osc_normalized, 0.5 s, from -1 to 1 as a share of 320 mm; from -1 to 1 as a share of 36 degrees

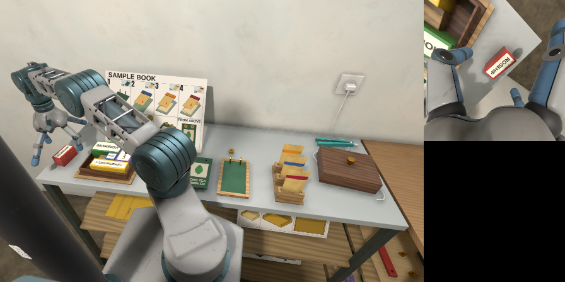R 385 600 71, 0 0 -100, 7 100 0, 120, tips 0 -69 158, 124 0 138, 0 70 157, -124 0 139. Base. Camera -159 -60 662, 75 12 -65, 18 -98 3

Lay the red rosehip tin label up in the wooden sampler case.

[0.000, 0.000, -0.074, 0.000, 0.000, 0.000, 0.05, 0.000, 0.063, 0.000, 0.000, 0.000, 0.000, 0.000, -0.058, 0.000, 0.000, 0.000, 0.000, 0.000, 0.000, 0.000]
